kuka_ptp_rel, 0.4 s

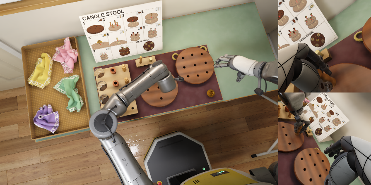R joints 72 88 -60 118 -90 56 -159, 530 -250 262, 0 0 -100, 87 50 0, 104, tips 9 -10 133, 25 112 135, 6 113 135, -11 113 131. L joints 83 37 -83 88 -125 68 -103, 666 29 70, -5 2 -100, -100 0 5, 14, tips 16 -33 134, 26 -61 136, 6 -65 135, -11 -47 60. Torso joints 682. Base. Camera 423 217 1087, 17 -6 -98, -30 -95 0

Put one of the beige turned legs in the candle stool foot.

L: GRIP(16.9)
L: SET_thumb({thumb_x -0.1, thumb_y 15.6, thumb_z 4.1})
L: SET_index({index_x 1.9, index_y -9.3, index_z 3.2})
L: SET_middle({middle_x -0.3, middle_y -7.3, middle_z 3.0})
